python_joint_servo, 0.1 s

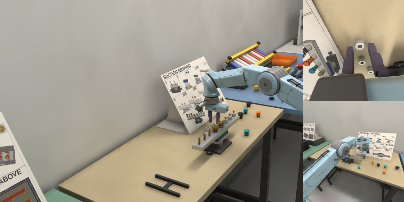R joints 14 66 -4 43 -21 85 48, 738 -191 33, 0 0 -100, -100 0 0, 27. Torso joints 499. Base. Camera 28 1241 715, 56 -76 -34, -81 -58 -5
arm.servo_j([0.253, 1.145, -0.062, 0.753, -0.368, 1.476, 0.844])
arm.gripper.move(0.027)
torso.move(0.499)
base.move(0.000, 0.000, 0.000)

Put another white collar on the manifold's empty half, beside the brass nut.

arm.servo_j([0.254, 1.160, -0.060, 0.765, -0.357, 1.443, 0.857])
arm.gripper.move(0.020)
